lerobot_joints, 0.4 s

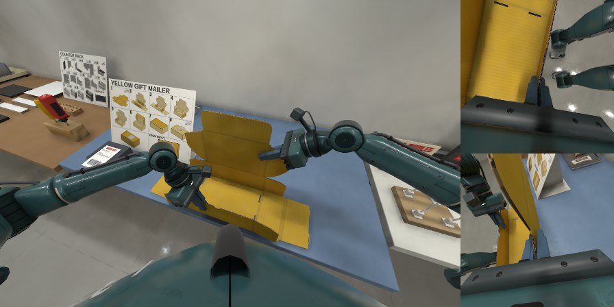R joints 49 56 -55 117 87 -48 -21, 458 -101 185, 30 74 -60, 93 -38 0, 3. L joints 53 43 -72 112 81 -75 -48, 362 84 59, -14 -39 -91, -94 34 0, 3. Torso joints 389. Base. Head 0 45. Camera 111 0 540, 71 0 -71, 0 -100 0
{"right_j1.pos": 49.4, "right_j2.pos": 56.4, "right_j3.pos": -55.4, "right_j4.pos": 116.7, "right_j5.pos": 87.4, "right_j6.pos": -47.8, "right_j7.pos": -21.0, "right_grip.pos": 3, "left_j1.pos": 53.4, "left_j2.pos": 43.2, "left_j3.pos": -71.9, "left_j4.pos": 112.2, "left_j5.pos": 81.0, "left_j6.pos": -75.3, "left_j7.pos": -47.7, "left_grip.pos": 3, "t1.pos": 389.3, "forward.pos": 0.0, "left.pos": 0.0, "turn_left.pos": 0.0, "pan.pos": -0.1, "tilt.pos": 44.9}

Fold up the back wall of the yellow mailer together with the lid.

{"right_j1.pos": 50.0, "right_j2.pos": 55.4, "right_j3.pos": -54.7, "right_j4.pos": 113.6, "right_j5.pos": 94.0, "right_j6.pos": -51.2, "right_j7.pos": -28.5, "right_grip.pos": 0, "left_j1.pos": 52.3, "left_j2.pos": 43.1, "left_j3.pos": -72.5, "left_j4.pos": 116.7, "left_j5.pos": 76.1, "left_j6.pos": -74.1, "left_j7.pos": -38.0, "left_grip.pos": 0, "t1.pos": 389.2, "forward.pos": 0.0, "left.pos": 0.1, "turn_left.pos": 0.0, "pan.pos": -0.2, "tilt.pos": 44.9}
